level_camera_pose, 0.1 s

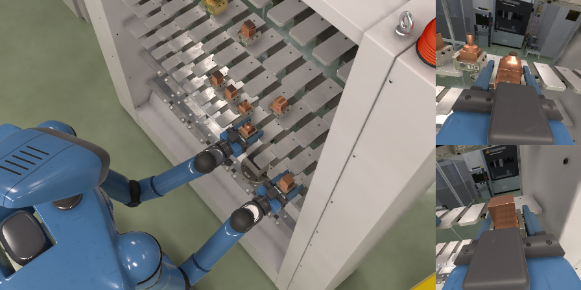R 221 1471 680, 78 0 62, 62 0 -78, 59. L 98 1471 892, 78 0 63, 63 0 -78, 59. Base. Camera 2596, -2 87 49, 100 2 0
R555868420578500562562500422059 L525868473578500563563500422059 B500500500

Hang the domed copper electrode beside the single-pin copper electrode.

R555867420578500562562500422040 L530867478578500562562500422040
